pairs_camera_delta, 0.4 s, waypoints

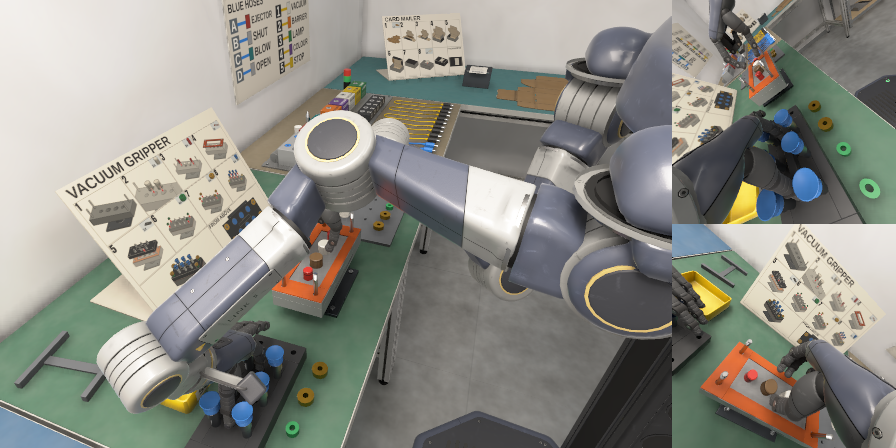R -36 34 784, -1 82 58, -94 -20 28, 34, tips 15 22 124, 24 71 125, 6 71 126, -10 40 66, -21 39 60. L -138 247 631, 4 81 59, -30 57 -76, 96, tips 17 1 125, 20 -91 126, 5 -153 102, -18 -145 97, -38 -123 85. Base. Camera 1411, 0 -82 -57

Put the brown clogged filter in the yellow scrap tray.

R: position x=-1 y=+28 z=+18 rotation rx=+0.0 ry=+0.0 rz=+0.1 grip=+1 thumb thumb_x=+0 thumb_y=+0 thumb_z=+0 index index_x=+0 index_y=+0 index_z=+0 middle middle_x=+0 middle_y=+0 middle_z=+0 ring ring_x=+0 ring_y=+0 ring_z=+0 little little_x=+0 little_y=+0 little_z=+0 | L: position x=+0 y=-1 z=+0 grip=-2 thumb thumb_x=+1 thumb_y=-11 thumb_z=+2 index index_x=+0 index_y=+10 index_z=+0 middle middle_x=+0 middle_y=+1 middle_z=+0 ring ring_x=+0 ring_y=+0 ring_z=+0 little little_x=+0 little_y=+0 little_z=+0 | base forward=+0 left=+0 turn_left=+0.0
